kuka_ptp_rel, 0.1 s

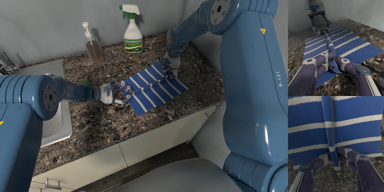R joints 121 20 78 -16 -38 -12, 614 -370 18, 6 -2 -100, 99 13 5, 13, tips 0 -17 145, 12 12 147, -12 15 146. L joints 101 -18 68 90 -65 -74, 574 -134 18, -6 -91 -40, -94 19 -29, 0, tips 0 6 141, 12 -7 143, -12 -8 144. Torso joints 790. Camera 145 -27 631, 52 -22 -82, -38 -92 1

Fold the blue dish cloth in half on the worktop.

R: GRIP(5.3)
R: SET_thumb({thumb_x 0.0, thumb_y 1.1, thumb_z 0.1})
R: SET_index({index_x 0.0, index_y -1.4, index_z 0.0})
R: SET_middle({middle_x 0.0, middle_y -1.1, middle_z 0.0})
L: PTP_REL {A1 0.14, A2 -0.06, A3 -0.08, A4 -0.03, A5 -0.01, A6 0.24}
L: SET_thumb({thumb_x 0.0, thumb_y 4.6, thumb_z 3.6})
L: SET_index({index_x 0.0, index_y -3.4, index_z 2.1})
L: SET_middle({middle_x 0.0, middle_y -4.2, middle_z 2.1})
